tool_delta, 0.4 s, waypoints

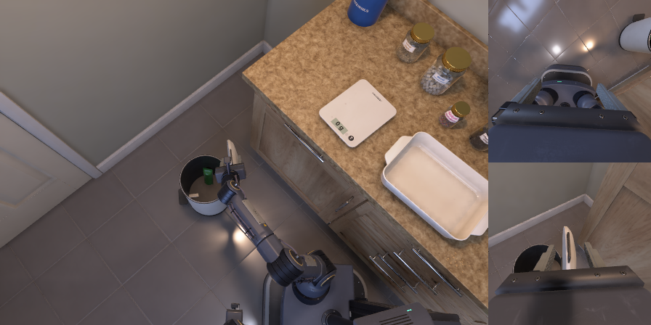R -26 1324 460, 1 65 76, 98 -16 13, 57. L -9 1185 -136, 0 100 0, 5 0 100, 110. Camera 1968, 2 95 32, 100 -2 0

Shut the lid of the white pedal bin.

R493491525493501503490 L500500500
